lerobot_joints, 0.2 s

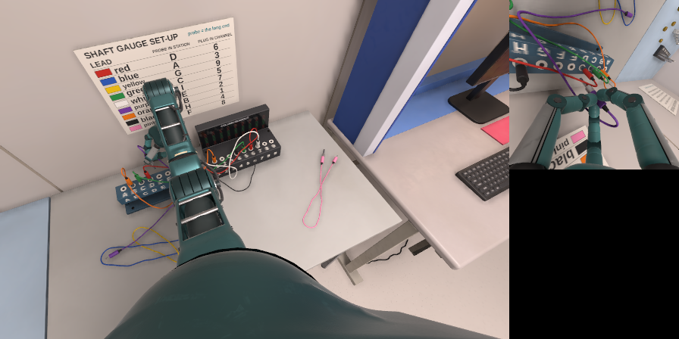R joints -12 51 62 1 -112 -81, 604 214 1053, -3 65 -76, -5 76 65, 3, tips 0 -3 146, 11 7 151, -12 7 151. Torso joints 763. Base. Camera 100 -14 1646, 55 -11 -83, -20 -98 0
{"j1.pos": -12.4, "j2.pos": 50.5, "j3.pos": 61.8, "j4.pos": 0.7, "j5.pos": -112.1, "j6.pos": -80.5, "grip.pos": 2, "thumb_x.pos": 0.0, "thumb_y.pos": -3.5, "thumb_z.pos": 146.1, "index_x.pos": 11.3, "index_y.pos": 6.5, "index_z.pos": 151.2, "middle_x.pos": -11.7, "middle_y.pos": 6.8, "middle_z.pos": 151.1, "t1.pos": 762.7, "forward.pos": 0.0, "left.pos": 0.0, "turn_left.pos": 0.0}

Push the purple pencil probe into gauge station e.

{"j1.pos": -12.3, "j2.pos": 51.2, "j3.pos": 59.6, "j4.pos": 1.2, "j5.pos": -110.2, "j6.pos": -80.5, "grip.pos": 0, "thumb_x.pos": 0.0, "thumb_y.pos": -2.9, "thumb_z.pos": 145.8, "index_x.pos": -3.6, "index_y.pos": -1.9, "index_z.pos": 142.4, "middle_x.pos": 2.9, "middle_y.pos": -1.7, "middle_z.pos": 142.2, "t1.pos": 762.7, "forward.pos": 0.0, "left.pos": 0.0, "turn_left.pos": 0.0}
